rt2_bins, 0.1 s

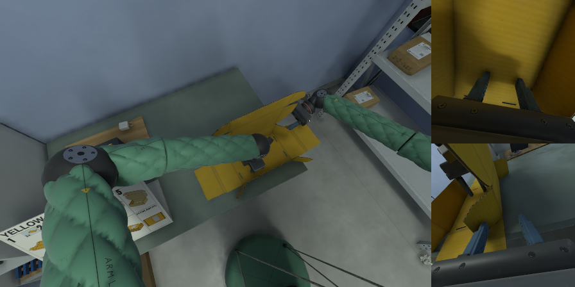R 673 -318 829, -5 94 -35, 99 1 -10, 58. L 574 -94 815, 0 0 -100, -100 -1 0, 50. Base. Camera 393 127 1655, 37 -14 -92, -43 -90 -3

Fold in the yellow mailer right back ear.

0 124 133 129 128 128 128 121 128 128 128 128 128 128 138 128 128 128
